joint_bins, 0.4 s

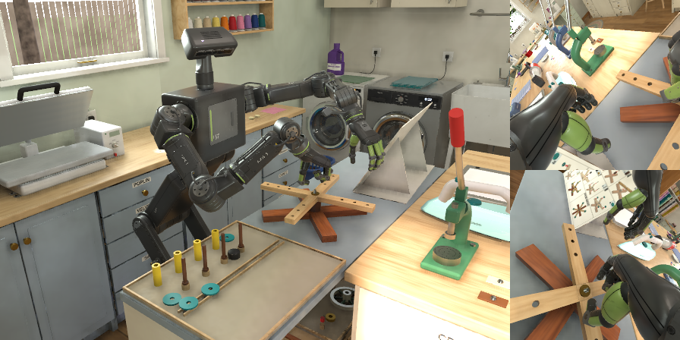R joints 58 23 -39 100 62 -90 -1, 507 -56 110, 0 0 -100, 58 82 0, 23, tips 16 21 107, 16 73 108, 7 44 74, -10 41 66, -21 39 60. L joints 103 31 -96 85 78 -61 39, 601 93 154, 0 0 -100, -94 35 0, 65, tips 15 -7 125, 21 -86 125, 4 -86 126, -12 -87 122, -27 -89 109. Torso joints 403. Base. Camera 1088 -1209 663, -54 76 -36, 82 57 -2

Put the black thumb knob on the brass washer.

119 157 146 147 140 121 131 62 128 128 128 128 128 128 128 128 128 128 128 128 128 128 128 128 128 128 128 128 128 128 173 128 128 128 128 128 128 128 128 128 128 128 128 128 128 128 128 128 128 128
